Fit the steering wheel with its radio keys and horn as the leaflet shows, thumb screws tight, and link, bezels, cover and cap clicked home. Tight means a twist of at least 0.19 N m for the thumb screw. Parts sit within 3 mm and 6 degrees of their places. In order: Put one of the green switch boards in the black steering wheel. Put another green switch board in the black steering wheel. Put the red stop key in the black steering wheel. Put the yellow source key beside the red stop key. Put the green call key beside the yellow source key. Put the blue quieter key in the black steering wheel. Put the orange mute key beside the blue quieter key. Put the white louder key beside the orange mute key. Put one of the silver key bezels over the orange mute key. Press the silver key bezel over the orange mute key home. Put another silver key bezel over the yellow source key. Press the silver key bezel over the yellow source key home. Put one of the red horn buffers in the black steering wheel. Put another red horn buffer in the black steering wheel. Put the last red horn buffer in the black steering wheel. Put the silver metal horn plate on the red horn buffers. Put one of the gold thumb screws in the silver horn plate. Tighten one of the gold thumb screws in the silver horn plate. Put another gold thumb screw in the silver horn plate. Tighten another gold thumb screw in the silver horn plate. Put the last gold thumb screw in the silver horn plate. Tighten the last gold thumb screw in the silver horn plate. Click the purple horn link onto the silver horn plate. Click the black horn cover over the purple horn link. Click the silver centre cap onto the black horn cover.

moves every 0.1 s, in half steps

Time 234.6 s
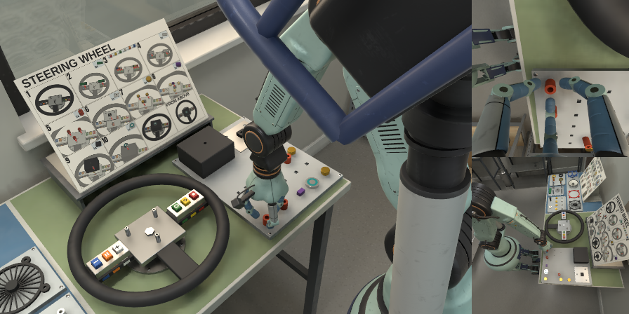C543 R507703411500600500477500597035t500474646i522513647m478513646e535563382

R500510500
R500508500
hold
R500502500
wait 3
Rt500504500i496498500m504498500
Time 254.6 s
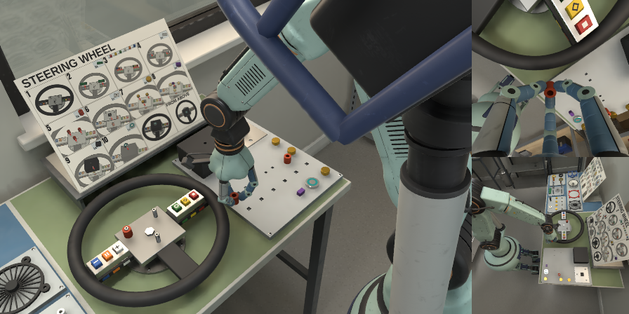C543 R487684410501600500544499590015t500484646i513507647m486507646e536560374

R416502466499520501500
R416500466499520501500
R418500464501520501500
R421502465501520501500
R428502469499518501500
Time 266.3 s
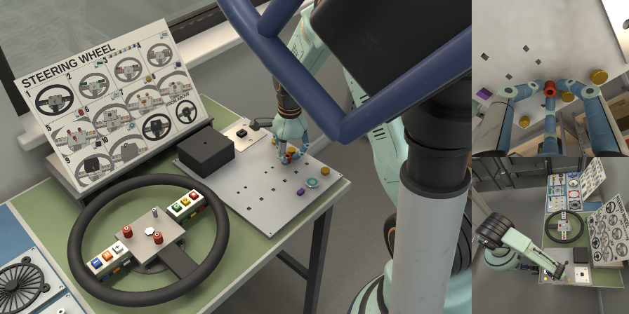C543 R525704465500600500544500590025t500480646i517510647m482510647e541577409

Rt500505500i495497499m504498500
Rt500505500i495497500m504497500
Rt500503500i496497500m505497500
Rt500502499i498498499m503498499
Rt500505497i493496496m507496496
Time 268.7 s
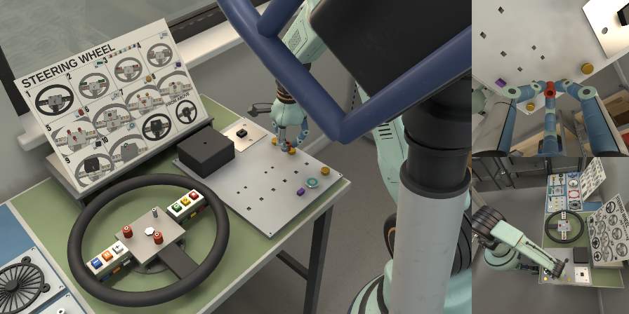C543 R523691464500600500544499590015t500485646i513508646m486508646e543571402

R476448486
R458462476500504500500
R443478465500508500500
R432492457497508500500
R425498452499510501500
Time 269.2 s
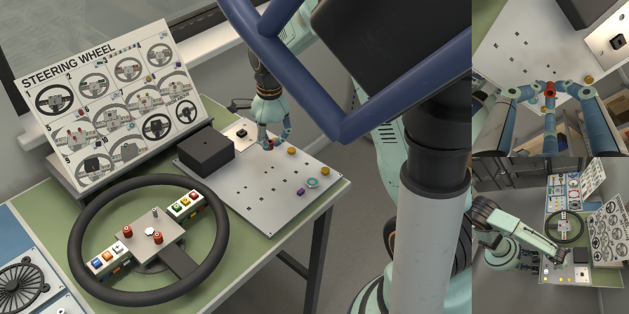C543 R509684455501600500549500587015t500485646i513508646m486508646e541567395

R425500452500510500500
R425500452500510500500
R424500453499508501500
R422502452499510501500
R424502451500510500500
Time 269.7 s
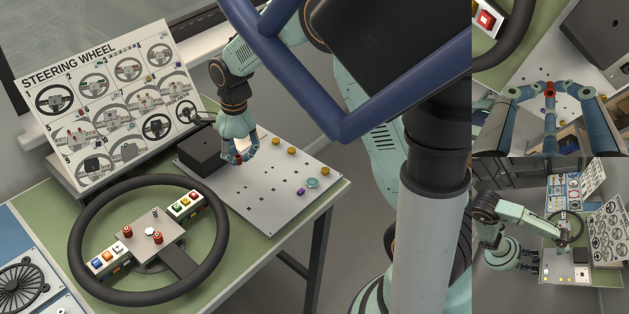C543 R489684442501600500557499582015t500485646i513508646m486508646e533567390

R424500451500510500500
R424498451500508503500
R424500451500508503500
R423500449499510501500
R427500451499510501500t500505498i495496497m505497498
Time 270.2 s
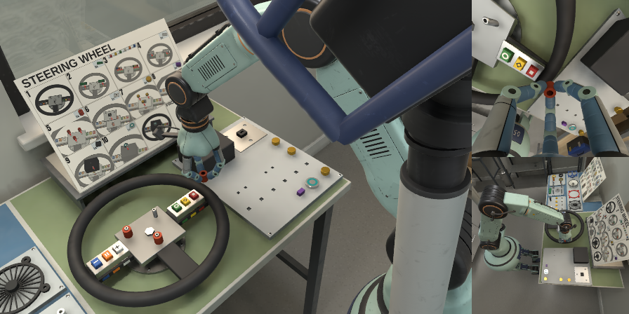C543 R470684430501600500563499577015t500485646i513508646m486508646e525570386

R428500452500510500500
R429502454500508500500
R434500458499508501500
R440500462499508501500
R447500467501506501500m505496497
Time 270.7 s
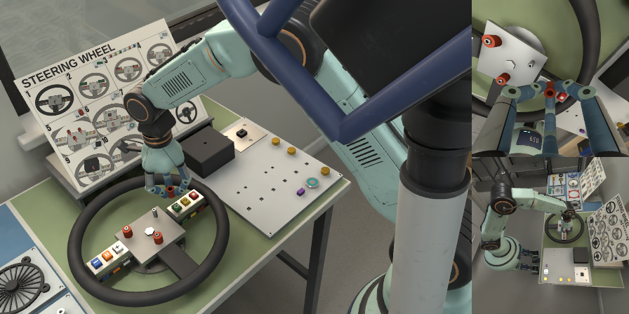C543 R450684417501600500570499571015t500485646i513507646m486508646e516575382

R454502471501506501500
R461500476i494496497
R468502480499504501500
R479508487
R490512493
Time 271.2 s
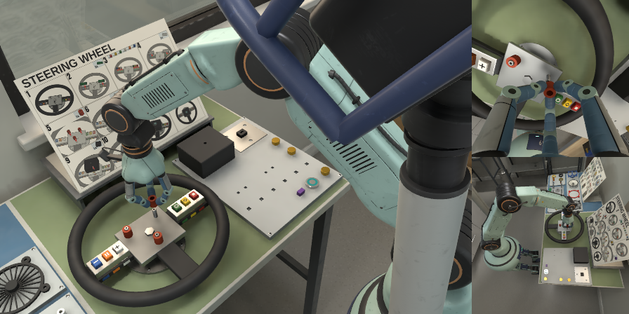C543 R442685412500600500572500569015t500485646i513507646m486508646e510578381

R496512496
R499510499
hold
hold
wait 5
R500500497
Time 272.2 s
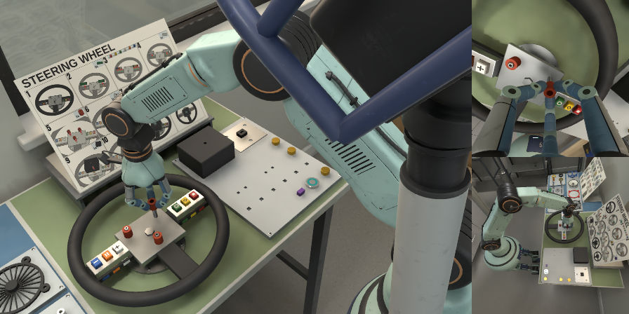C543 R442687411500600500572500569015t500485646i513507646m486508646e509579381

R500502497499500501500
R499506499
R500508500
R500508500
R500506500
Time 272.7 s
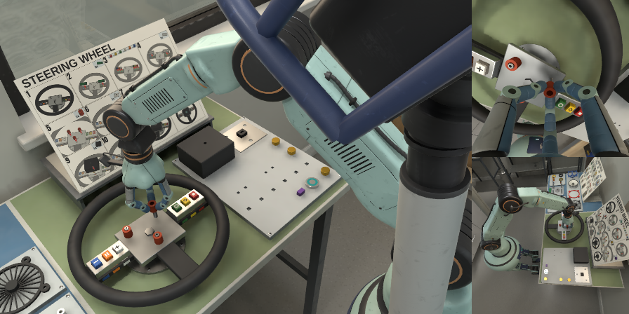C543 R441688411500600499572501569015t500485646i513507646m486508646e509579381

R500506500
R500508500
R500508500
R500508500
R500508500
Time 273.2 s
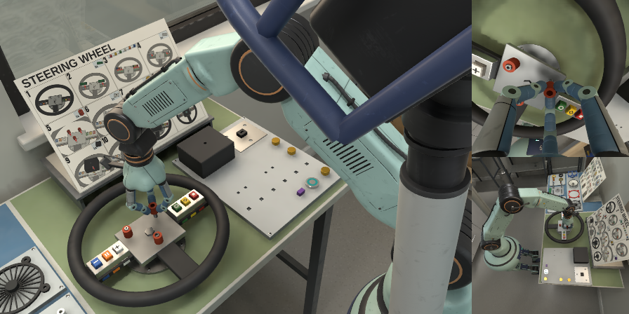C543 R441690411500600500572501569015t500485646i513507646m486508646e508580381

R500508500
R500508500
R500508500
R500508500
R500508500
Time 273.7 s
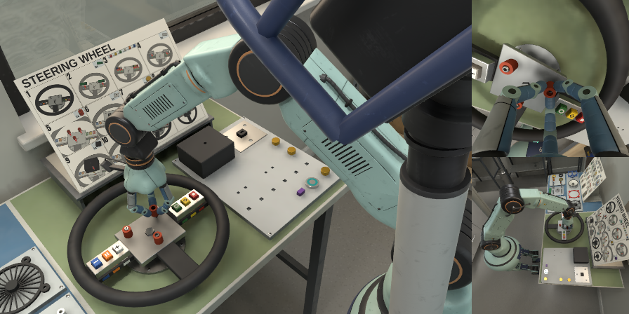C543 R441692411500600500572501569015t500485646i513507646m486508646e508581382

R500508500
R500508500
R500508500
R500506500
R500504500
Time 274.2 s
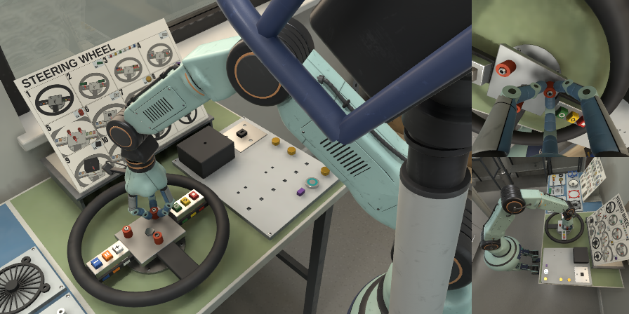C543 R442694411500600500572501569015t500485646i513507646m486508646e507582382

hold
hold
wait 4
Rt500503499i497498499m503499499
Rt500501500i499500500m501500500
Rt500498500i502501500m498501500
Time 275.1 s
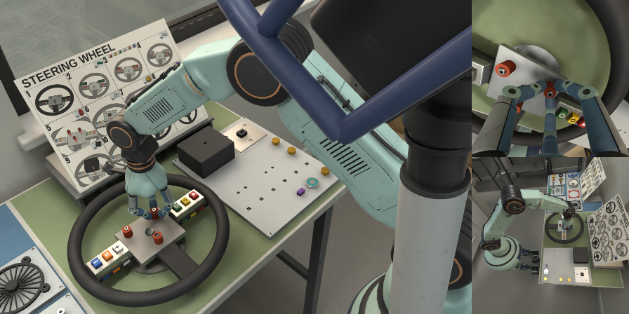C543 R442694411500600500572501569016t500484647i513508646m485508646e507582382

Rt500496500i504502500m496502500
Rt500492500i507504500m493504500
Rt500493500m495503500
Rt500496500
hold
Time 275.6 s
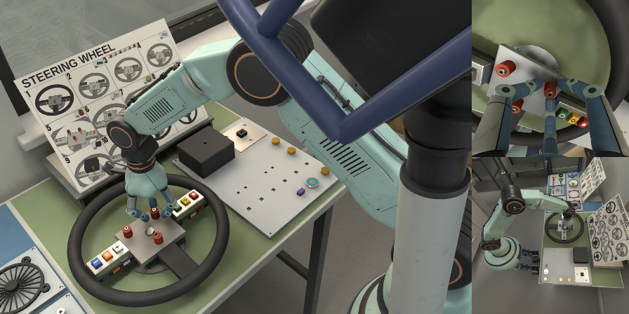C543 R442694411500600500572501569031t500476647i520512647m479512646e507582382

hold
hold
R500496500
R500492500
R500480500
R501470501
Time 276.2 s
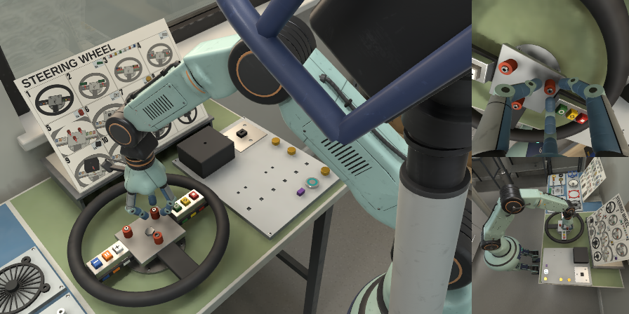C543 R442692411500600500572501569032t500476647i521512647m479512646e508581382

R507466510
R515470525t500495500i504503500m496503500
R527482546
R540494564i504502500
R547500574
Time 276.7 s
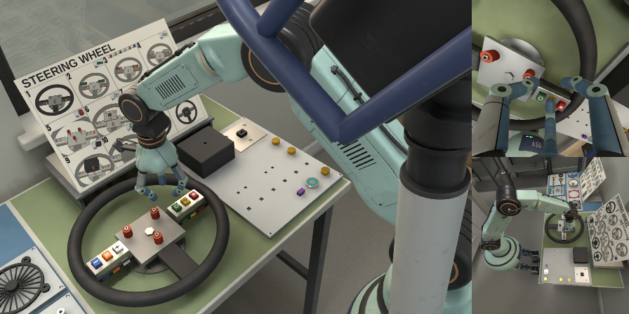C543 R449686422499600499572501569041t500471647i524514647m475514646e513578384

R546500572
R544498574
R545496575
R547498574
R546498572
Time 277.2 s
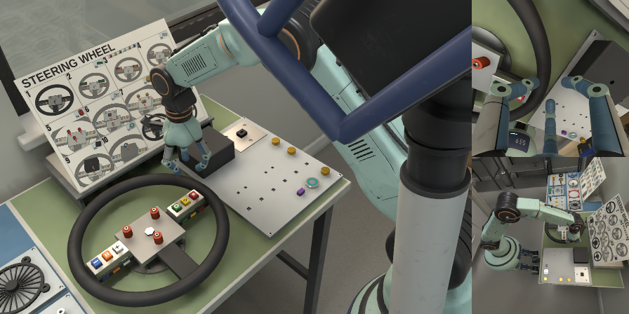C543 R460686440499600499572501569042t500471647i525514647m475515646e518579393

R546498572501500499500
R546498572
R546498572
R544498574
R544498574
